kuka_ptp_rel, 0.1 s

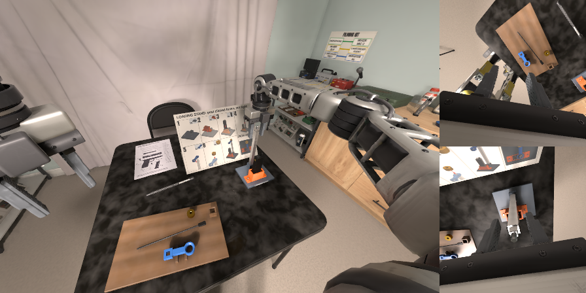R joints 86 43 -84 55 -95 91 10, 567 -375 934, 0 0 -100, 2 -100 0, 46. L joints 111 44 -82 120 -66 101 -66, 334 142 1089, 0 0 -100, 57 -82 0, 50. Torso joints 398. Base. Camera 121 -32 1284, 74 -29 -61, -36 -93 0

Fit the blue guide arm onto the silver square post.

R: PTP_REL {A1 1.76, A2 -0.22, A3 0.31, A4 -0.44, A5 0.14, A6 1.95, A7 -0.22}
L: PTP_REL {A1 0.00, A2 -0.05, A3 -0.01, A4 -0.05, A5 -0.01, A6 0.00, A7 0.00}
